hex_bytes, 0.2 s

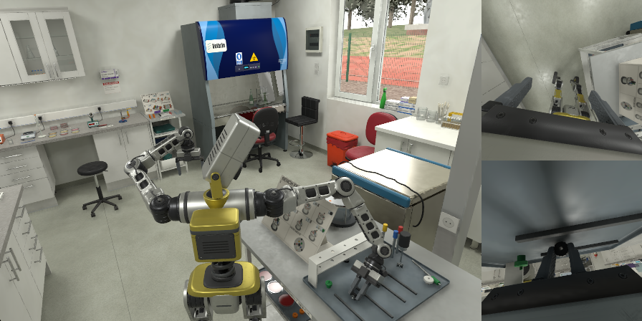R 387 980 884, -59 70 -39, 55 0 -83, 24. L -296 631 1385, 0 100 0, 100 0 -1, 110. Base. Camera 1004, -3 39 92, 100 7 0

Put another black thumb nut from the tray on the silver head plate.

7857FF785800800800FFF800800800800800800000800800800
